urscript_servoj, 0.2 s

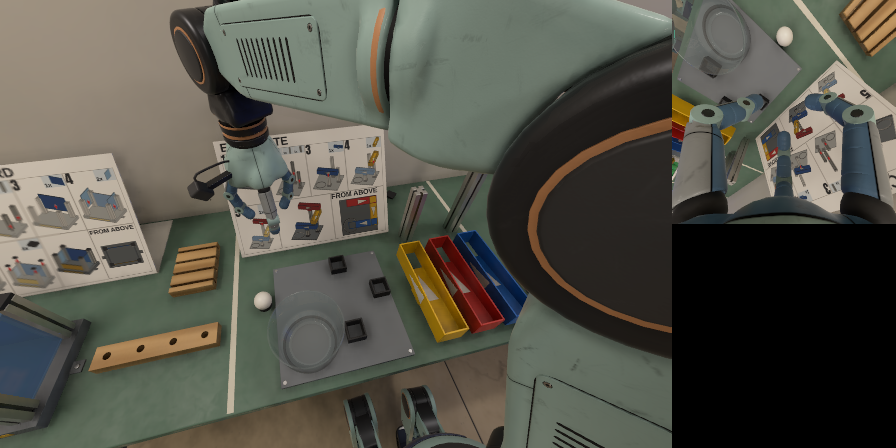R joints -34 8 81 -6 81 23, 398 246 247, 0 0 -100, 98 20 0, 54, tips 0 -35 147, 31 18 146, -31 18 146. Torso joints 145. Base. Head -12 48. Camera 61 194 574, 65 -14 -74, -21 -98 0
servoj([-0.5980, 0.1461, 1.4116, -0.1134, 1.4188, 0.4015])
rq_move(157)
set_thumb([0.000, -0.035, 0.147])
set_index([0.031, 0.018, 0.146])
set_middle([-0.031, 0.018, 0.146])
set_torso([0.145])
set_base([0.000, 0.000, 0.0000])
set_head([-0.2081, 0.8378])

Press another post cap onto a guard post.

servoj([-0.5994, 0.1499, 1.4078, -0.1144, 1.4202, 0.4030])
set_thumb([0.000, -0.035, 0.146])
set_middle([-0.030, 0.018, 0.146])
set_base([0.001, -0.017, 0.0002])
set_head([-0.2050, 0.8376])
